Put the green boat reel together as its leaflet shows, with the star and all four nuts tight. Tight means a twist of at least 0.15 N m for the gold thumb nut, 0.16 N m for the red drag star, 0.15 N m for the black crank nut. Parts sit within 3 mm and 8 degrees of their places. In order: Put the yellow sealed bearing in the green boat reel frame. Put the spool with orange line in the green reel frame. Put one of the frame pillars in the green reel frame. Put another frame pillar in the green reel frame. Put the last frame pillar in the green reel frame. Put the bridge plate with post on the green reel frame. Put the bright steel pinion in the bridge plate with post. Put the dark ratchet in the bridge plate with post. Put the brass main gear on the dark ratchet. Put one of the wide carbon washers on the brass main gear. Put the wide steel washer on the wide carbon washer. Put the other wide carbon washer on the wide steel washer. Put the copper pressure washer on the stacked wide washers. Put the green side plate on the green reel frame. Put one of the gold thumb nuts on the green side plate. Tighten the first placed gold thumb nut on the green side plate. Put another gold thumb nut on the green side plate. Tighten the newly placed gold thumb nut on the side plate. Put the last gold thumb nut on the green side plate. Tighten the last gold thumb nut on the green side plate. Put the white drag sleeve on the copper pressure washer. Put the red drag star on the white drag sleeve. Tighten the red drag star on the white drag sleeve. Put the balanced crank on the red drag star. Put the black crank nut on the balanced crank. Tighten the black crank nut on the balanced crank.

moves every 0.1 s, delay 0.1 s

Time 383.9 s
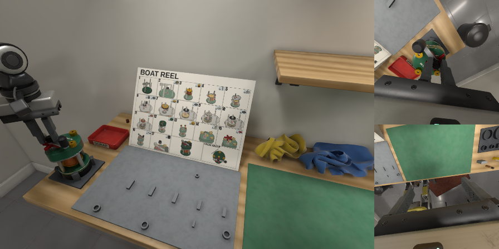C536 R598534287500600500597500477110e622511228 L405583343500600500406500465019e379528276 E513536

L500500500500501500505
hold
hold
L500498500
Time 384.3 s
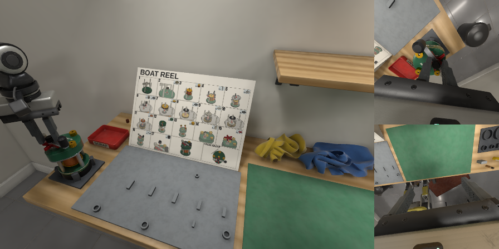C536 R598534287500600500597500477110e622511228 L405583344500600500406500465024e379528276 E513536

L500487500
L500474500
L500464499
L499460495500500500536
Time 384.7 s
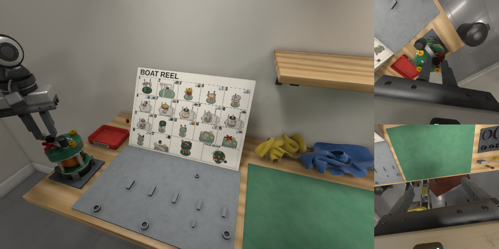C536 R598534287500600500597500477110e622511228 L405577344500600500406500465024e379527276 E513536

L495461486
L491465477
L491474475
L493483479
